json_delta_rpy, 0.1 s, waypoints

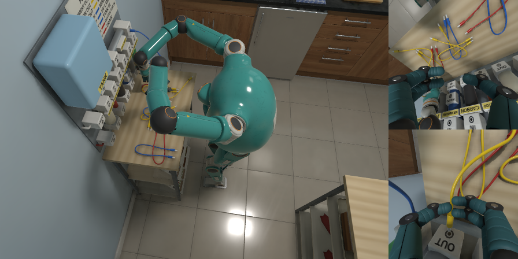R 524 -204 958, 7 -32 -94, -12 94 -33, 0, tips 0 -11 130, 12 6 132, -12 4 130. L 395 28 1132, 21 -15 -97, 58 82 0, 30, tips 0 25 129, 12 -23 130, -12 -23 131. Base. Camera 94 749 2109, 7 -48 -88, -99 -15 0

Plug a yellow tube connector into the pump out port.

{"right": {"position": {"x": 4.1, "y": 0.2, "z": 0.0}, "rotation": {"roll": 0.1, "pitch": -0.5, "yaw": -0.3}, "thumb": {"thumb_x": 0.0, "thumb_y": 7.0, "thumb_z": -4.1}, "index": {"index_x": 0.0, "index_y": -5.9, "index_z": -3.4}, "middle": {"middle_x": 0.0, "middle_y": -4.6, "middle_z": -2.1}}, "left": {"position": {"x": 0.1, "y": 0.3, "z": 0.4}, "rotation": {"roll": -0.8, "pitch": 0.1, "yaw": -0.2}, "thumb": {"thumb_x": 0.0, "thumb_y": 0.3, "thumb_z": 0.8}, "index": {"index_x": 0.0, "index_y": 0.2, "index_z": 0.0}, "middle": {"middle_x": 0.0, "middle_y": -0.5, "middle_z": 0.4}}, "base": {"forward": -0.1, "left": -0.3, "turn_left": 0.0}}
